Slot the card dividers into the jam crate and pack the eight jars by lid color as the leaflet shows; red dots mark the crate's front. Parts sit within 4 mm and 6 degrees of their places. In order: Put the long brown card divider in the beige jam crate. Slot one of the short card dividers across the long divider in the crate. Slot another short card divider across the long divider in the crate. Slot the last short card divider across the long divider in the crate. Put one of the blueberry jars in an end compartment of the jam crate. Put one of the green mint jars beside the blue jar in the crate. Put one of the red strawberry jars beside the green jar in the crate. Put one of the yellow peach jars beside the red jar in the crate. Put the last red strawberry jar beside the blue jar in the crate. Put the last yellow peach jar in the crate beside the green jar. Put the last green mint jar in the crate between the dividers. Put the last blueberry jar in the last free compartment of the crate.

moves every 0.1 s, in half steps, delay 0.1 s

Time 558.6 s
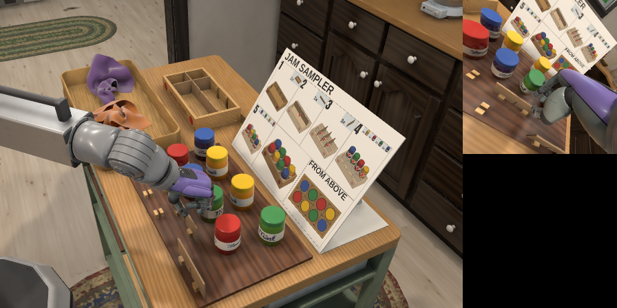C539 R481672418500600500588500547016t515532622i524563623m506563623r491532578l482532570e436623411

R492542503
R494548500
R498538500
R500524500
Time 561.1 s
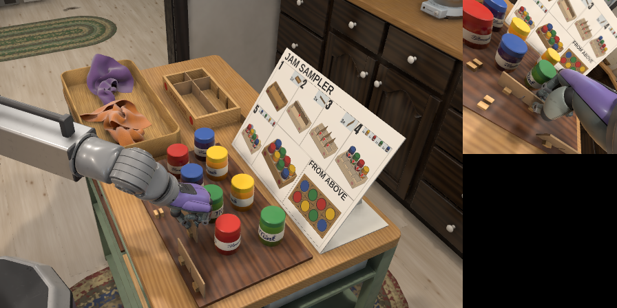C539 R481682418500600500588500547000t515540622i524553621m507553623r491529570l484530560e435631411

hold
R498486500r500499496
R500466500r500500496l500501499
R500444500
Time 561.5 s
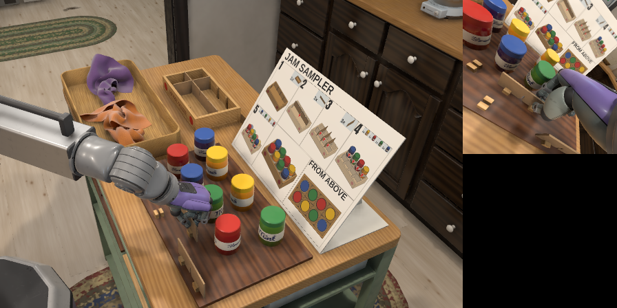C539 R481679417500600500588500547000t515539622i524553621m507553623r492528567l484531558e435629411

R500428502500502500500r500500496
R499424514500506500500
R496432530500510500500
R494446553498516498500
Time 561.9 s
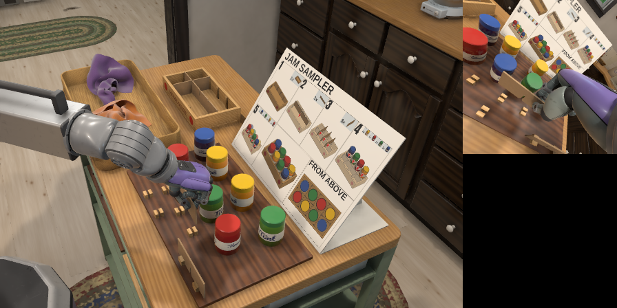C539 R481665420500600500590500543000t515539622i524553621m507552623r492528565l483531557e434616415

R496458575498524498500
R495472591498530500500
R496482597498534500500
R494490597498536498500
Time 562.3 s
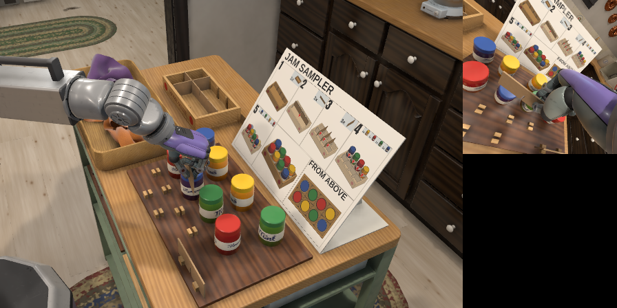C539 R480659437500600498597501524000t515539622i524553621m507552623r492528565l483531557e430611434

R492496599498538498500
R492498599496538498500
R491498595496536500500
R492496597498536500500
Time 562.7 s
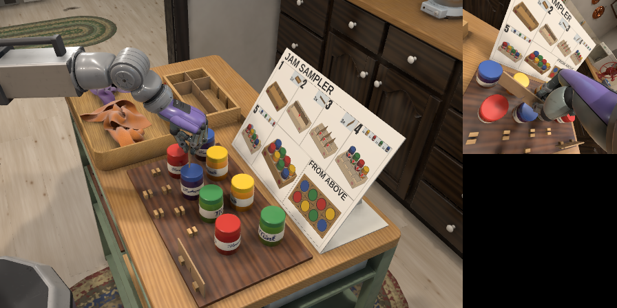C539 R479658457500600496600500498000t515539622i524553621m507552623r492528565l483531557e426611458

R490496599498538500500
R488496601496538500500
R488496601496536500500
R490496603498536500500
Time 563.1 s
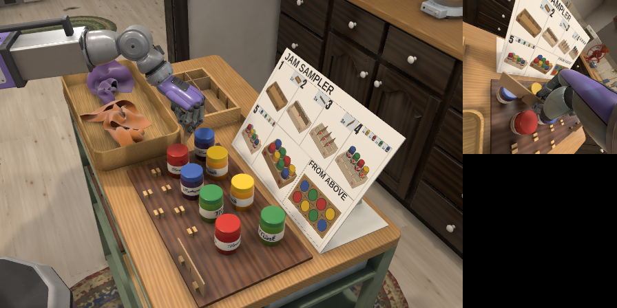C539 R476658480498600494595500468000t515539622i524553621m507552623r492528565l483531557e425611483

R494498601498538500500
R496500601498538502500
R494500599498538502500
R494500597498536502500
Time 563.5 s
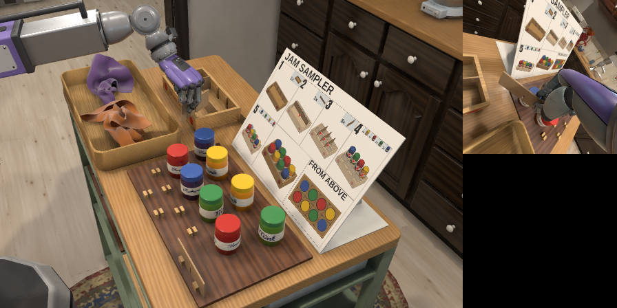C539 R475658499496600493584500446000t515539622i524553621m507552623r492528565l483531557e428611507

R493500595498536502500
R493500593498536502500
R495498595498538502500
R496500597498538504500
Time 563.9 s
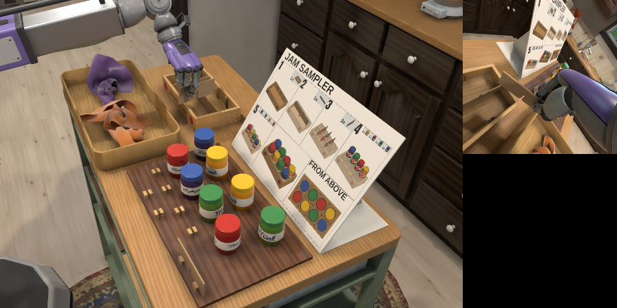C539 R474658519493600493567499426000t515539622i524553621m507552623r492528565l483531557e433611530

R496504599500536504500
R494506599500532504500
R495508595500524502500
R496514581500516502500
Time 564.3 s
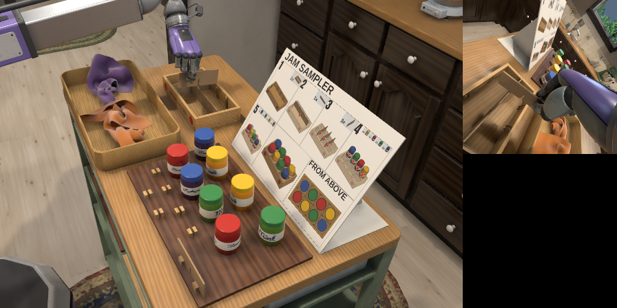C539 R473660542490599494547499412000t515539622i524553621m507552623r492528565l483531557e439612552

R496522556500508502500
R495528533
R497530512
R498524502
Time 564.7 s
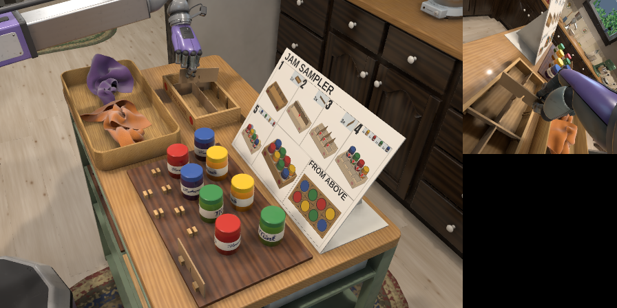C539 R472665548489599494545500411000t515539622i524553621m507552623r492528565l483531557e440616560

hold
hold
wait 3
R500498496
R500498494
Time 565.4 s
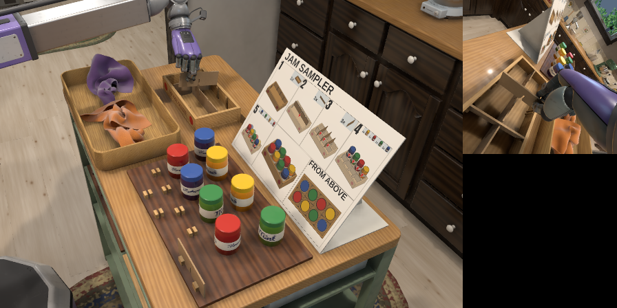C539 R472667548489599494545500411000t515539622i524553621m507552623r492528565l483531557e441618560

hold
Rm498492497
hold
hold
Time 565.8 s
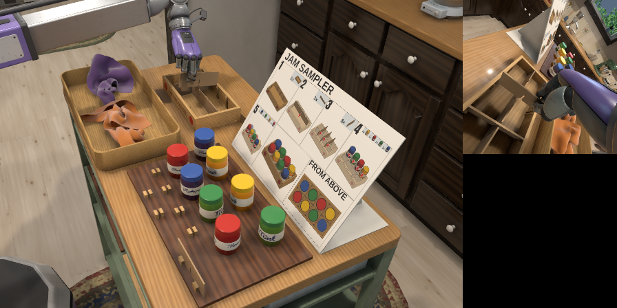C539 R472667548489599494545500411000t515539622i524553621m506552623r492528565l483531557e441618560

R499498492502496498500
R501500490502492494500
R501506490
R500512494
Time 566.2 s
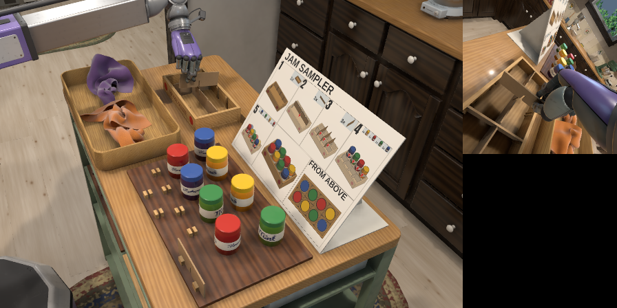C539 R472667546492599494548499412000t515539622i524553621m505552624r492528565l483531557e439619558

R500514498
R500512500
R500510500
R500508498
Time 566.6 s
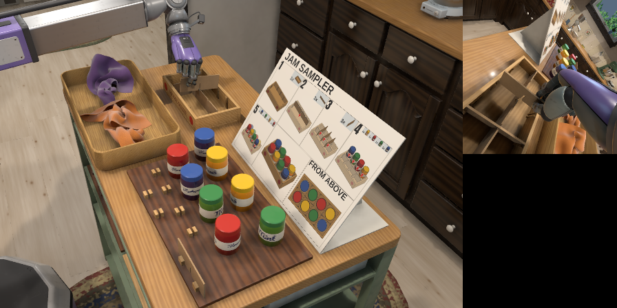C539 R473670546492599494548499412000t515539622i524553621m505552624r492528565l483531557e439621558

R500506498
hold
hold
hold
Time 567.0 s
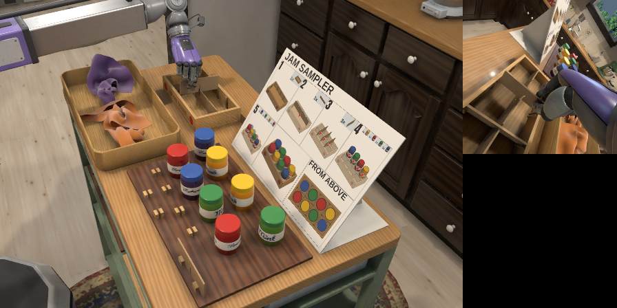C539 R473671546492600495548499412000t514539622i524553621m505552624r492528565l483531557e439622558

R502498498
R502496498
R504494502498498506500
R506494506497496510500
R506498506i499495499m500493497
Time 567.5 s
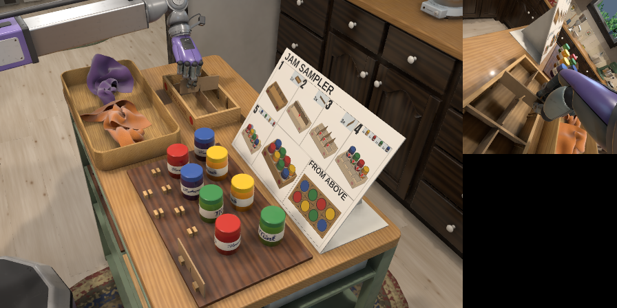C539 R473670547488599493549500413000t514539622i524553621m505552624r492528565l483531557e441621559

R504504504498498502500
R502508500
R502508498
hold
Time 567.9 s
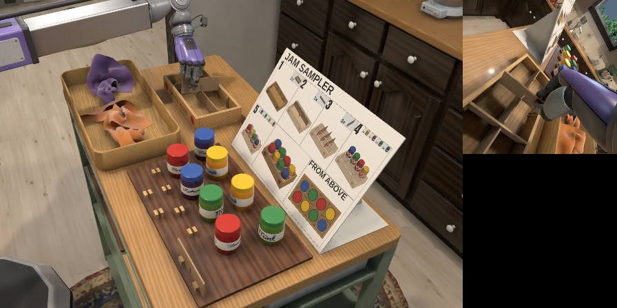C539 R474672547487599492550500413000t515539622i524553621m506552624r492528565l483531557e442623560

hold
R498498498
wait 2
R498494498
R498490498502500498500
R498492500502500496500
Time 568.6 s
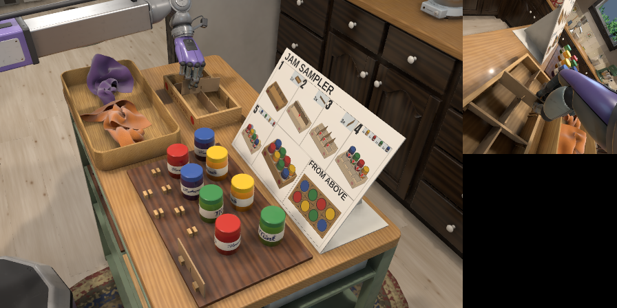C539 R474672547487599492550500413000t515539622i524553621m506552624r492528565l483531557e441622559

R498498500502500494500
R498504498504500494500
R496506496503500492500
R494506496505500492500
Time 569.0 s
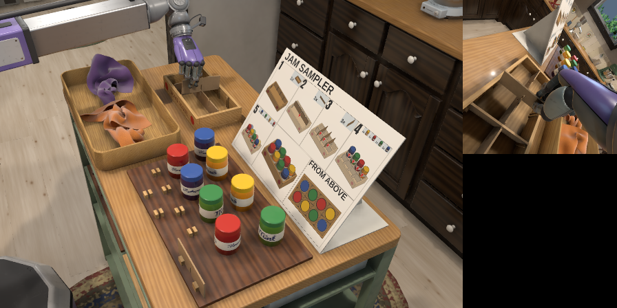C539 R474672547492600494550499413000t515539622i524553621m506552624r492528565l483531557e439623559

R494508496505500490500
R496508496505500492500
R496508496504500494500
R496504496502500496500
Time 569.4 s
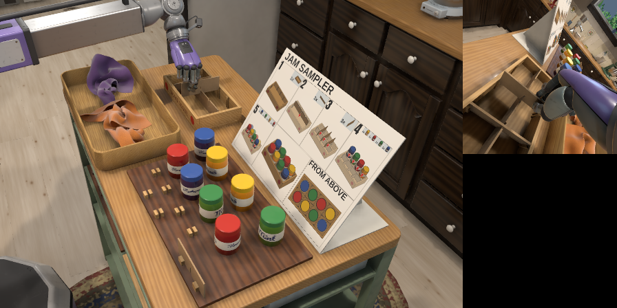C539 R473674547498600498550499413000t515539622i524553621m506552624r492528565l483531557e436625557

R498500498
hold
hold
R498502496
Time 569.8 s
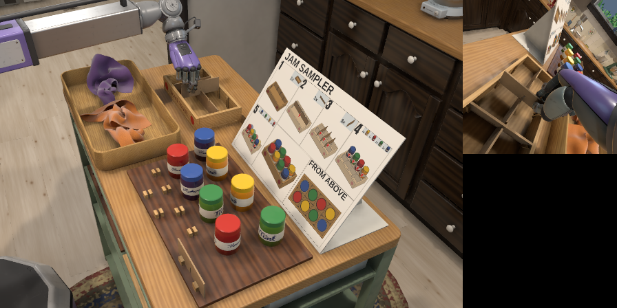C539 R473675547499600498550499413000t515539622i524553621m506552624r492528565l483531557e435625557

R498510496
R500518496i498494498m500493496
R500524498
R500524496
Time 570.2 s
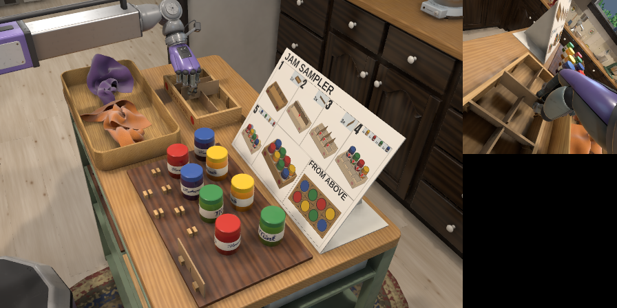C539 R473678547499600498550499413000t515539622i523553621m506552624r492528565l483531557e435628556

R500522496
R500514496
R500506498
hold
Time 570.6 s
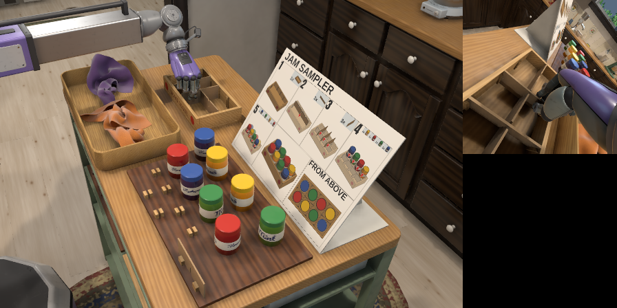C539 R473682547499600498550499413000t515539622i523553621m506552623r492528565l483531557e435631556

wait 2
Rt501507497i500497499m500497498r500500499l500500501
Rt499500500i500501500m500501500r500500501l501500500
Rt500499500r499500500l501500500
Rr500500499l501500500
Rt500500499i500501500m500501500r500500499l499500500
Rt500499500m500502500
Rt500496500i500505501m500505500r500500501l500500501
R498496498t500499500i500502501m500503500r500500503l500500506
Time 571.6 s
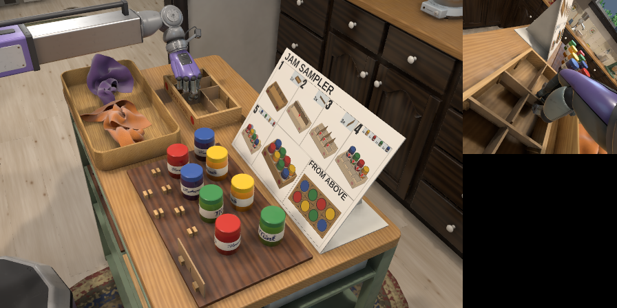C539 R473682546499600498550499413004t514536622i523555621m506554623r492528565l483531556e435631556

R498478498t501497500i500504501m500506500l500500505
R498456496t501496500i500505501m500506500r500500503l500500508
R499444486500498498500t501497500i501505501r500501503l500500504
R498444474500496500500t500499500r499503506l500500506
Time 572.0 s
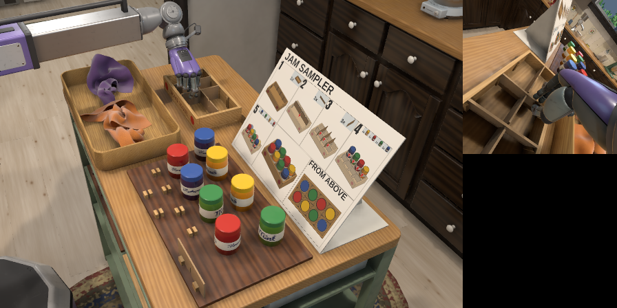C539 R473676546499600498550499413014t515532622i523560622m506561623r492528570l483531563e435625555

R502452448500492500500r499502505l500500505
R506462419500488500500i500501500r500502504l500500505
R506474397502480500500m500500499r500501503l500501502
R501484388502472500500l500501502
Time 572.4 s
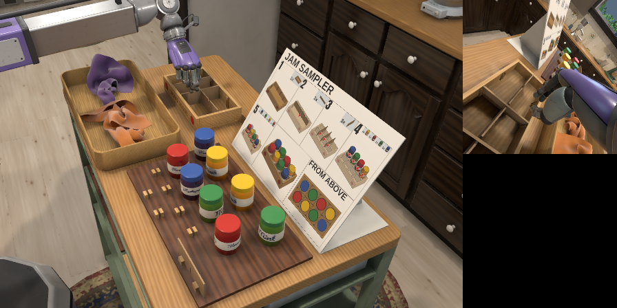C539 R474667534499600498556499417016t515532622i524563623m506563623r491531576l482531568e433619540

R503494385500468498500l500501502
R507498383500466498500l500501502
R507500383500464500500
R505498383500464500500
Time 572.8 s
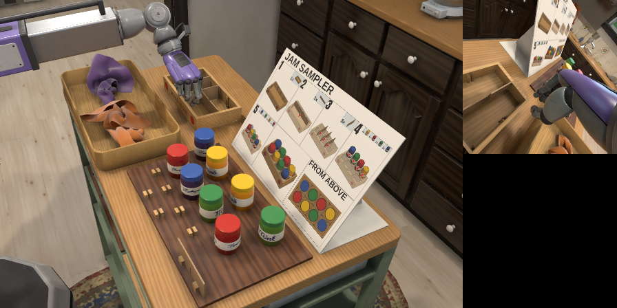C539 R475667510500600499574499433016t515532622i524563623m506563622r491532578l482532570e428618515

R507498383500466498500
R511498379500466498500
R513498379500464498500
R512498375500464500500
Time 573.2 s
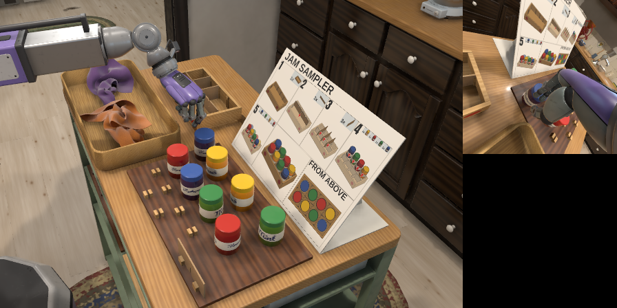C539 R477667486500600499589499454016t515532622i524563623m506563622r491532578l482532570e426618488

R509500379500466500500
R507502383500466500500
R507502387500464498500
R509500387500464498500
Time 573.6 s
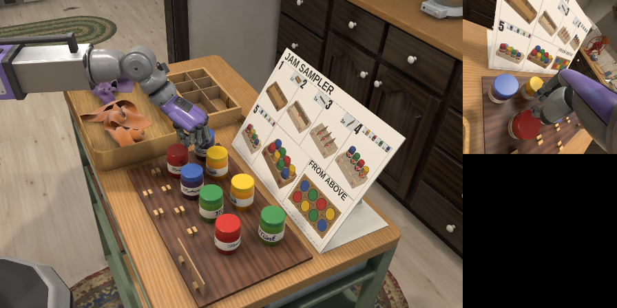C539 R480667461500600499597500477016t515532622i524563623m506563622r491532578l482532570e427619462

R509498383500464500500
R509496383500466500500
R507496385500466500500
R507496385500464500500
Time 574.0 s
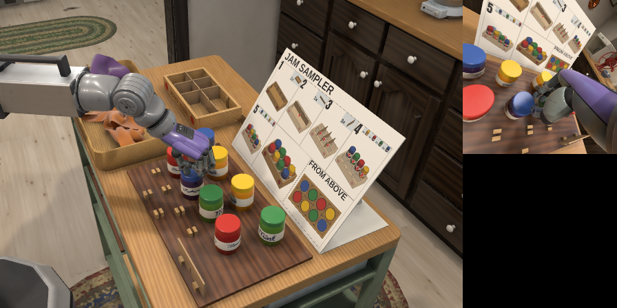C539 R482667437500600500600500503016t515532622i524563623m506563622r491532578l482532570e430618435

R507500385500464500500
R507502381500464500500
R507502379500466500500
R509502379500468500500
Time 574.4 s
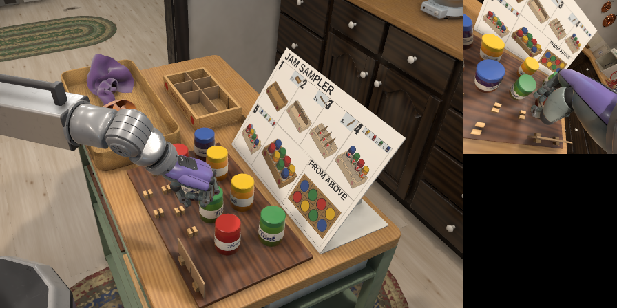C539 R484667409500600500595500531016t515532622i524563623m506563622r491532578l482532570e436619407

R509502385500472500500
R508504393498478500500
R505508413498488500500
R503512432500494500500
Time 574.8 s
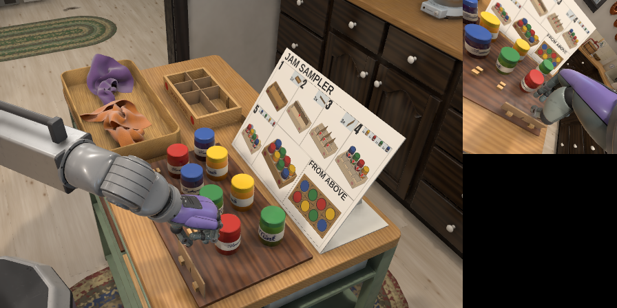C539 R486668389500600500589500546016t515532622i524563623m506563622r491532578l482532570e441620384

R503518460
R503524484
R500520498
hold
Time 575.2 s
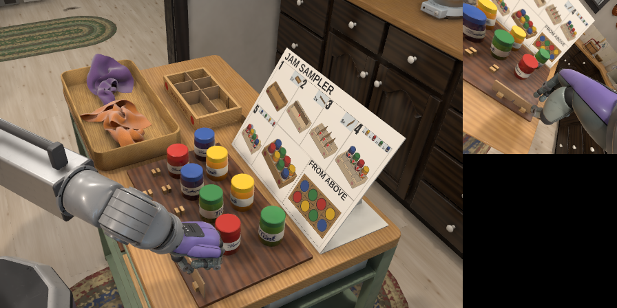C539 R486673381500600501588499547016t515532622i524563623m506563622r491532578l482532570e442624378

hold
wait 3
R498498504
R498498506
hold
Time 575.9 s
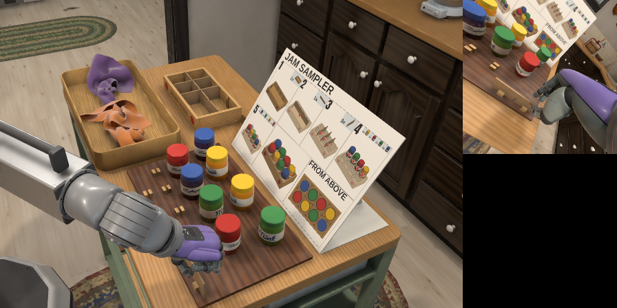C539 R486673382500600500588500547016t515532622i524563623m506563622r491532578l482532570e442624379

hold
R498516504t500502500i500498500
R499536508t500505500i500495499m500497500
R499542510t500506500i500494499m500496501
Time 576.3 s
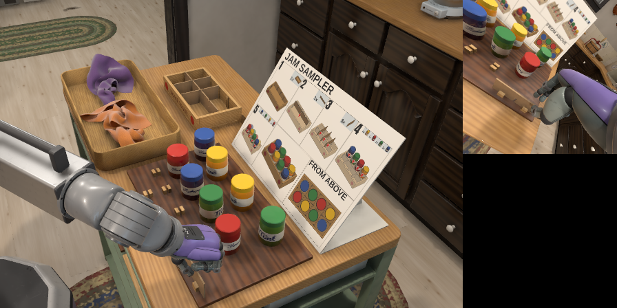C539 R486677383500600500588500547013t515534622i524561623m506562622r491532578l482532570e442627380

R499534510t500505500m500496500
R498520506t500505500i500496499m500495500
Rt500505500i500496499m500495500
Rt500505500i500496499m500495500
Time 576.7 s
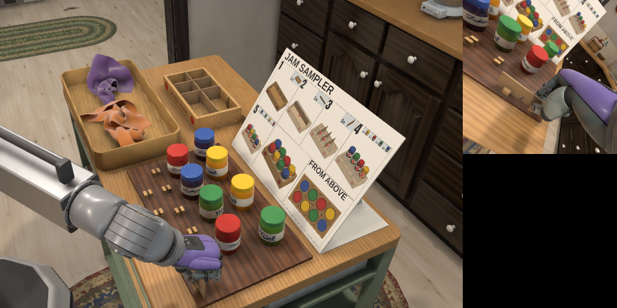C539 R486682384500600500588500547003t515539622i524556621m506557623r491532578l482532570e442632380

R500496502t500500499i500501500m500495500
Rt500506497i499498499m500498498
Rt501511495i499496499m500497498r500499496l501500497
Rt502516493i499494498m499495496l502499496
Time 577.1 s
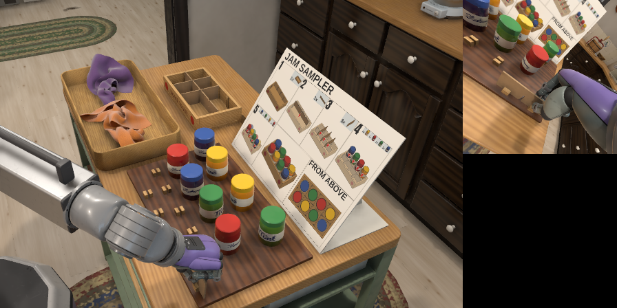C539 R486682384500600500588500547000t515540622i524555621m506555623r491532578l482532570e442631380

Rt502515494r500499496
Rr500499496l502499496
Rr500499496l501499496
Rt501513494r500499496l501499496
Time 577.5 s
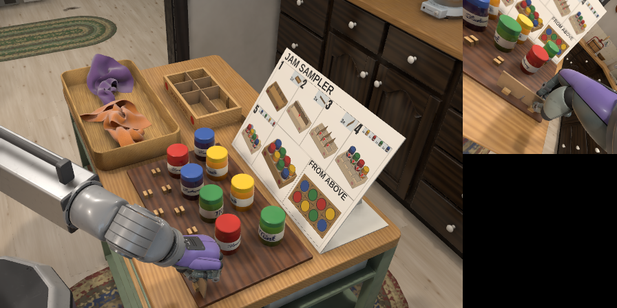C539 R486682384500600500588500547000t515541622i524555621m506555622r492530574l483531565e442631380

Ri498494498r500499496l501500496
Rr500499496l501500497
Rt502513495r500499496l501500497
R498494502r500499496l500500498
R500476504
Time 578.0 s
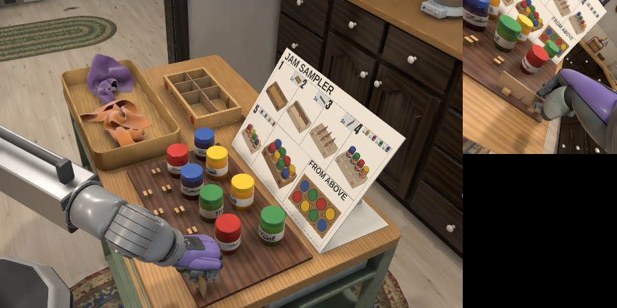C539 R486682384500600500588500547000t515541622i523555621m506554622r492529568l484530558e442631381

R501454508r500500496l500501499
R497440516
R492436525500504500500
R493440539498506500500
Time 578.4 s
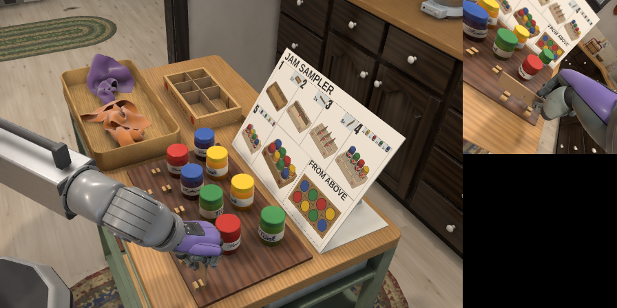C539 R486670387500600500589500545000t515541622i523555621m506555622r492529565l483531557e441622383

R494446555498510500500
R497452570498518500500
R496460583500524500500
R495468595498530500500
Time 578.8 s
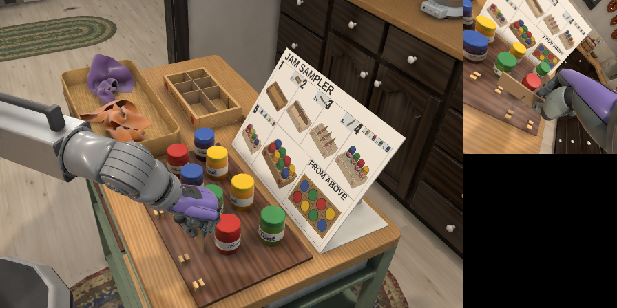C539 R485661400500600499594500535000t515541622i523555621m506555622r492529565l483531557e438613399

R494476603498534498500
R494484607498536498500
R494492607498536498500
R496500609496538500500
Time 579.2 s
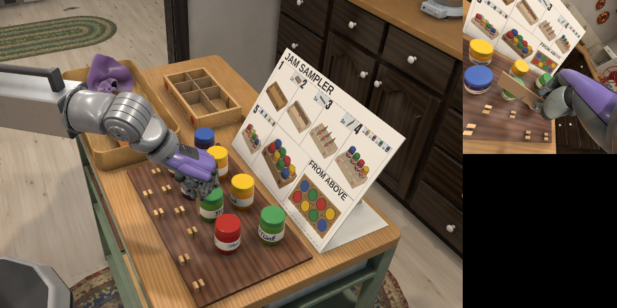C539 R484658424500600497600500507000t515541622i523555621m506555622r492529565l483531557e433611424

R497502613496538500500
R497500613496538500500
R495496611498536500500
R495496611498536500500
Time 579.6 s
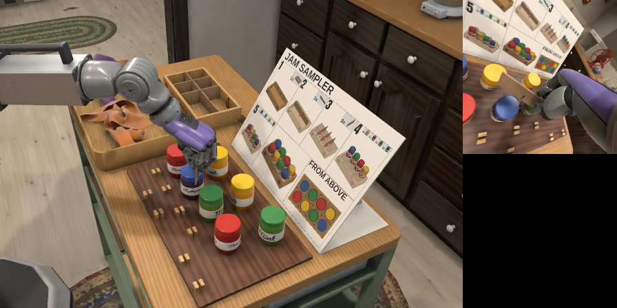C539 R484658444499600495599500483000t515541622i523555621m506555622r492529565l483531557e431611451

R493496611498536500500
R493496611498538500500
R493496611498538502500
R494498609498538502500
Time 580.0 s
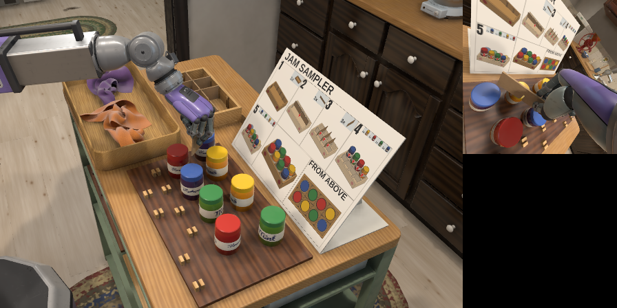C539 R482658467497600494591500458000t515541622i523555621m506555622r492529565l483531557e432611477

R494500609496536502500
R498500606496536502500
R500500606498538502500t501512495i499493498m500495498r500500498
R500502608500538502500
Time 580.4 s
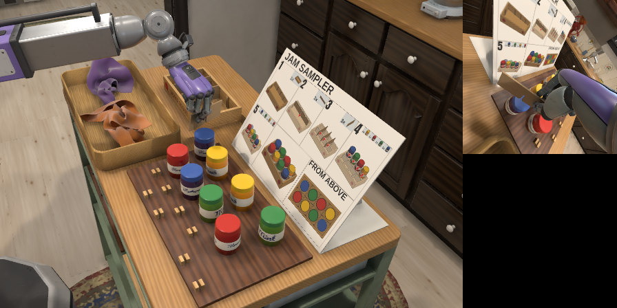C539 R482658489494600493576500435000t515541622i523555621m506555622r492529565l483531557e437611502

R496502609498536502500
R494502609498536504500
R492502607498536504500
R492504607500532502500
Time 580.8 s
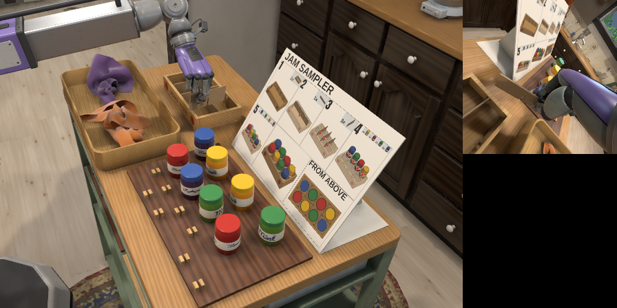C539 R481659512491599493556499417000t515541622i524554621m506555622r492529565l483531557e443611527

R492506609500524502500
R497514594500516502500
R502524572500508502500
R501530544
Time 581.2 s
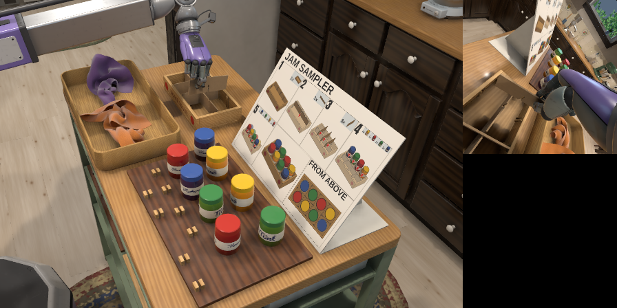C539 R480662532489599494545499411000t515541622i524554621m506555622r492529565l483531557e447614546

R500530520
R498518506502500500500
hold
hold
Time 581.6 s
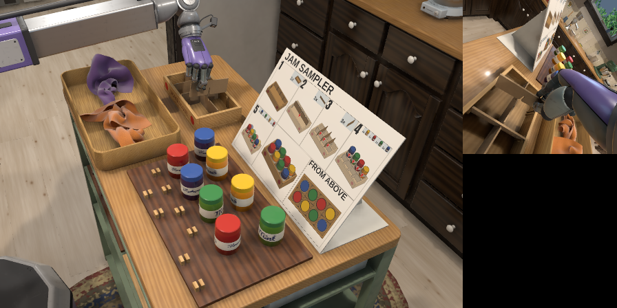C539 R480666535489599494545500411000t515541622i524554621m506555622r492529565l483531557e448618549

hold
hold
hold
R498498494
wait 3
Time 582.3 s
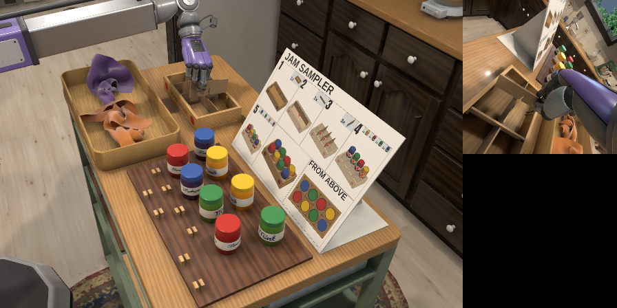C539 R480667534489599494545500411000t515541622i524554621m506555622r492529565l483531557e448618548

R500498494498508496500
R499498488496514494500
R499504490
R500512494498504498500
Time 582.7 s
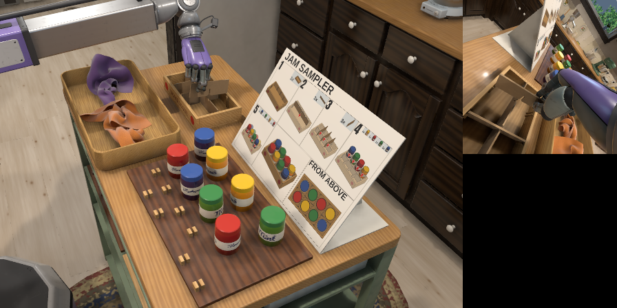C539 R480667533491599493539497408000t515541622i524554621m506555622r492529565l483531557e448619548

R498514496
R498512498
R498510500
R500510500
